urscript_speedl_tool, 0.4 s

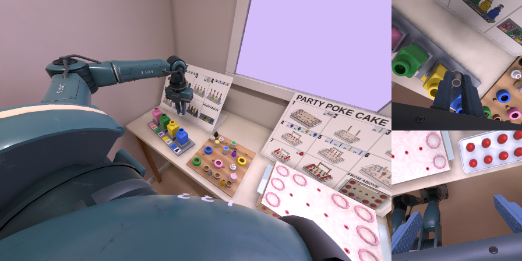R 451 241 -89, 0 100 0, 79 0 -62, 110. L -69 391 503, 1 100 0, 95 -1 -32, 15. Base. Head 38 46. Camera 534, 0 72 69, 100 0 0

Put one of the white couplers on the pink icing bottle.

speedl(in_tool([0.000, 0.000, 0.000, 0.00, 0.00, 0.00]), a=5) # right
rq_move(0) # right
speedl(in_tool([0.025, -0.227, -0.043, 0.00, -0.01, -0.15]), a=5) # left
rq_move(232) # left
set_base([0.000, 0.000, 0.000])
set_head([0.00, 0.00])
